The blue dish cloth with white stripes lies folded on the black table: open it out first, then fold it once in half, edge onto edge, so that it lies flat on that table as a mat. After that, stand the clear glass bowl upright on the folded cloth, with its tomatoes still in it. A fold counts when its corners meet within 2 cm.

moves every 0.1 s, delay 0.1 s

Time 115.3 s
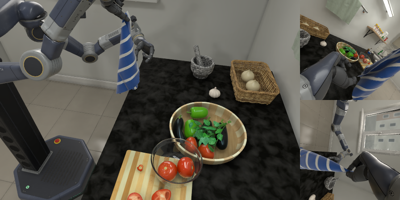C543 R479578444560574529448509585000t514540625i517551626m506545563r490543556l478542551e418591391 L493637470472531409405500530022t515479624i515427626m506457574r490460566l479461559e414662526

hold
hold
hold
hold
hold
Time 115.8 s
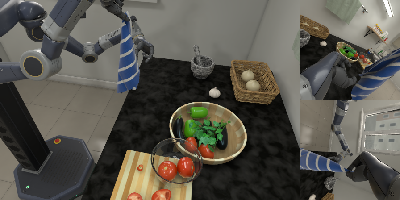C543 R479578444560574529448509585000t514540625i517551626m506545563r490543556l478542551e418591391 L493637470472531409405500530022t515479624i515427626m506457574r490460566l479461559e414662526

hold
hold
hold
hold
L498501494498503501500t500499500i500502500
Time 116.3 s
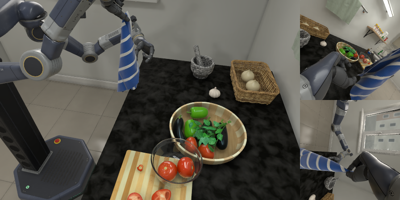C543 R479578444560574529448509585000t514540625i517551626m506545563r490543556l478542551e418591391 L493637470472531409405500530022t515479624i515427626m506457574r490460566l479461559e414662526

L497502488496506502500i500501500
R498500499 L495504481495507502500t500495499i500506499r500500499
L493506477494507502500t500499500i500501500r499500500
L491506476495506501500t500496499i500505499r500500499e501504492
L491504478t500502500i500499500r500500501
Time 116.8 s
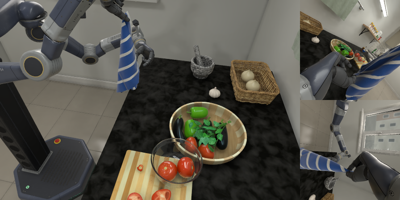C543 R479578444560574529448509585000t514540625i517551626m506545563r490543556l478542551e418591391 L491639463462523410408499539018t515476624i516431625m506457574r490460566l479461559e416662522

L492503481t500497499i500504499r500499500
L492503483500500500500t500499501i499500501
L492503485t500497500i500503500r500500499
L492502486t501491499i501509498m500500498r500500497l500499498
Lt500501500i499500500m500500501r500500501l500500501
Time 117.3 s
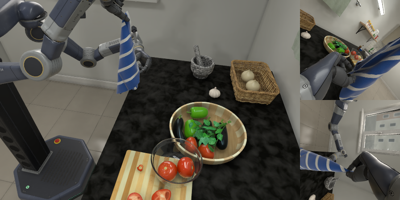C543 R479578444560574529448509585000t514540625i517551626m506545563r490543556l478542551e418591391 L487642453459521411409500542015t515474624i515432626m506457574r490459566l479461559e414666519

L498500497i499497501r500500501l500500501
Lt499505501i499495501
hold
hold
hold
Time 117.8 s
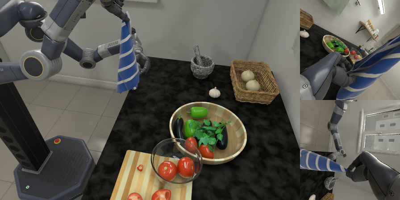C543 R479578444560574529448509585000t514540625i517551626m506545563r490543556l478542551e418591391 L486642451459521411409500542016t515475624i515432625m506457575r490460566l479461560e413667519

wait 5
Lt500498500i500501500
Lt500494500i500505500
hold
Lt500495500i500505500
Lt500500499i500501500
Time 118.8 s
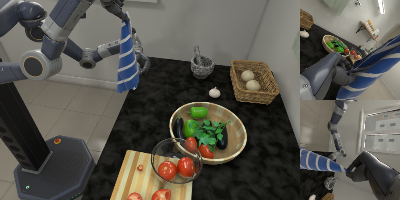C543 R479578444560574529448509585000t514540625i517551626m506545563r490543556l478542551e418591391 L486642451459521411409500542010t515471624i515435625m506457575r490460566l479461560e413667519

Lt500495499i500506499m500500499r500500499l500500499
Lt500499500i500501500m500499500r500500501l501500500
Lt501495499i501506498m500500499r500500499l500500499
Lt500502501i500499501r499500500
Lt500499500i500502500r499500500l500500501
Lt499502501i499498501m500500501r500500501l500500501
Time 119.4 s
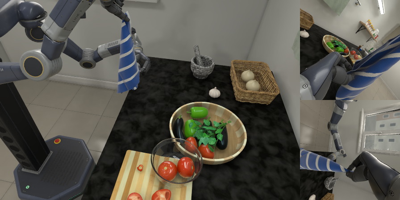C543 R479578444560574529448509585000t514540625i517551626m506545563r490543556l478542551e418591391 L486642451459521411409500542002t516466624i516441625m506457574r490460565l479461559e413667519

Lt499496500i500505500
Lt500496500
Lt500495500i501506500
Lt501496500i501505500
Lt500496500i501505499
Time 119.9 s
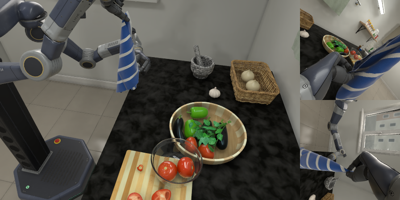C543 R479578444560574529448509585000t514540625i517551626m506545563r490543556l478542551e418591391 L486642451459521411409500542000t515463624i516445626m506457574r490460566l478461560e413667519

Lt500496500i501506498
Lt500495500i501506498
Lt500493500i500505499
Lt500493498
Lt501487495i502513496m500500497r500500497l501500498
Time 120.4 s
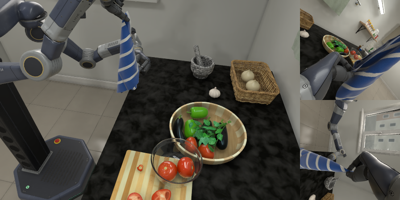C543 R479578444560574529448509585000t514540625i517551626m506545563r490543556l478542551e418591391 L486642451459521411409500542000t515461626i516447626m506457575r490460566l478461560e413667519

Lt502480492i503520492
Lt503478492i504520492m500500497r500500497l501500497
Lm500500497r500500497l501500497
Lm500500497r500500497
Lm500500497r500500497l501500498
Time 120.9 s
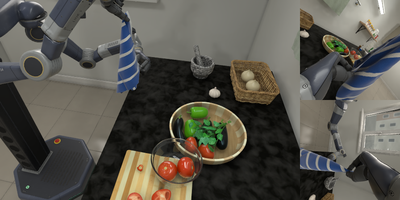C543 R479578444560574529448509585000t514540625i517551626m506545563r490543556l478542551e418591391 L486642451459521411409500542000t514461625i516448626m506457571r490460563l479461557e413667519

Lm500500497r500500497l500500498
Lm500500497l500500498
Lm500500497r500499497l500500498
Lm500500497l500499498
hold
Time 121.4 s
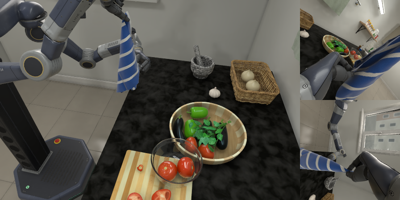C543 R479578444560574529448509585000t514540625i517551626m506545563r490543556l478542551e418591391 L486642451459521411409500542000t514461625i516448626m506457566r490460559l479461553e413667519

Lm500499498r499499499l500499499
Ll500499499
R496502499501502500500 L498498507503500498500m500499499r500499499
R493505500501505499500 L497497519507501495500r500499499l500499499
R491509501501507499500 L496495528510501492500r500498499
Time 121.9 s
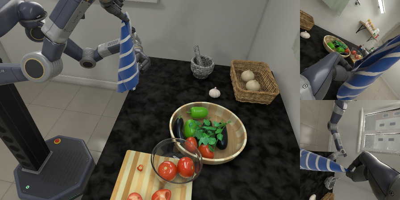C543 R478578444561574528450508586000t514540625i517551626m506545563r490543556l478542551e418593390 L485642453460525412409501542000t514461625i516448626m506455563r490458556l478459551e413666519

R490511502501508500500 L496493534512501490500
R489512502502509500500e503522490 L496492536513502489500
R489512502502509499500 L495491535513502489500
R490511501502509499500 L495490532514501489500e502483521
R490510501501508500500 L495488531514501488500
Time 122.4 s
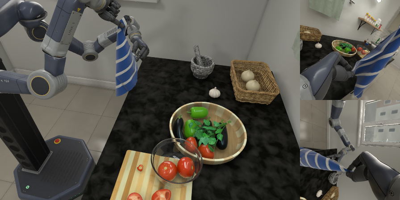C543 R474585446566572520465507593000t514540625i517551626m506545563r490543556l478542551e420605385 L484639473465551421411508545000t514461625i516448626m506455563r490457556l478458551e414660529

R490509502501508500500 L495485531514502488500
R491509502501508500500 L495482530514502489500
R492509501501507500500 L495479529513501489500
R492509501501507500500 L495476528513501489500
R491509501501507499500 L495474525514501489500
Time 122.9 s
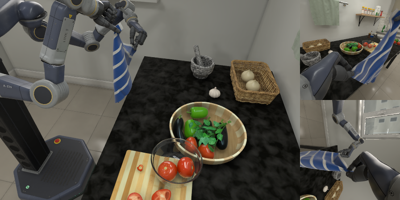C543 R470590447568572511479505598000t513540625i517551626m506545563r490543556l478542551e420613383 L483631491478576439415515550000t514460625i516448626m506455563r490457556l478458551e415650539

R491508501501508499500 L493473523514502489500
R491509501501508500500 L492474520513502489500
R491510502502508500500 L491474517513501489500e498477515
R490510502502508499500 L490474514514501489500
R490510502501509499500 L489473513514501489500
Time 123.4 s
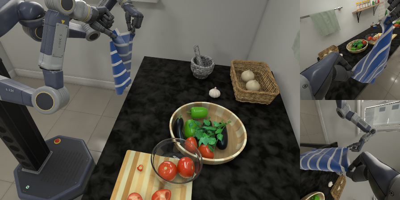C543 R465596448570571502495502600000t513540625i517551626m506545563r490543556l478542551e419620382 L480618504495592461420519556000t515460625i516448626m506455563r490457556l478458551e416637547

R490511502501509499500 L488473512513501489500
R490512502501509499500 L488473510513502489500
R491510501501508500500 L489476507511502491500e495479510
R492507501501506500500 L491481505508501493500e490479513
R495504500501504500500 L494488502505500496500e491485510
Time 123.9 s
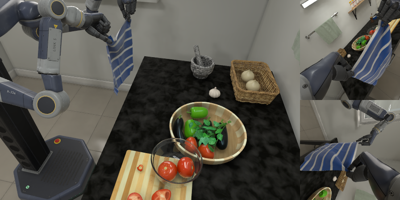C543 R461602449571570492511500599000t513540625i517551626m506545563r490543556l478542551e418625382 L475604510513598483425521563000t515460625i516448626m506455563r490457556l478458551e414625553

hold
R499500499 L498499500
L499500500500500500500
hold
hold
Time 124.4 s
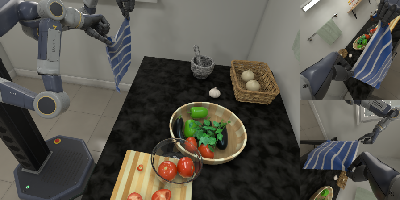C543 R460603449570571491513499599000t513540625i517551626m506545563r490543556l478542551e418626383 L475603511515598486425520563000t515460625i516448626m506455563r490457556l478458551e412621556

L498499499
hold
hold
hold
hold
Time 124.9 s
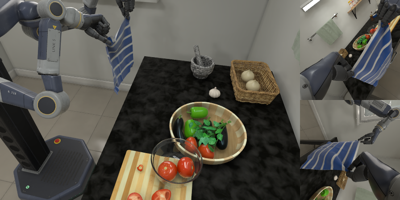C543 R460603449570571491513500599000t513540625i517551626m506545563r490543556l478542551e418626383 L474603511515598486425520563000t515460625i516448626m506455563r490457556l478458551e412621556

hold
hold
hold
hold
hold
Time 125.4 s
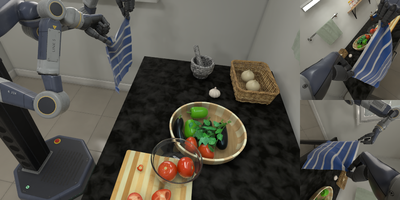C543 R460603449570571491513500599000t513540625i517551626m506545563r490543556l478542551e418626383 L474603511515598486425520563000t515460625i516448626m506455563r490457556l478458551e412621556

hold
hold
hold
hold
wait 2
R493511499 L494511500501500500500
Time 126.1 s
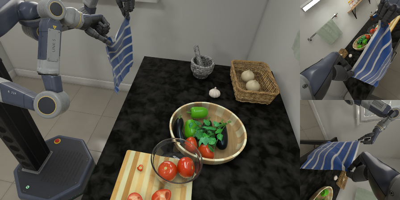C543 R460603449570571491513500599000t513540625i517551626m506545563r490543556l478542551e418626383 L474603511515598486425520563000t515460625i516448626m506455563r490457556l478458551e412621556

R489525500 L490524501
R489537501 L488536502501500501500
R490545501 L490544502502500501500
R493550500 L494549501e481538496
R498551498e478539487 L498551499501500501500e480537494
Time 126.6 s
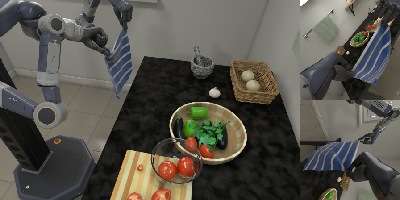C543 R456618450570571491513499599000t513540625i517551626m506545563r490543556l478542551e414639380 L471618512514598488425518564000t515460625i516448626m506455563r490457556l478458551e406635556

R506550497500501500500e476536488 L506550498t502479492
R515549495501503500500e475534491 L515548496
R522546494502504500500e475530493 L522545495
R528542493502504500500 L527542493499500499500
R535536491503505499500 L534536492498499497500
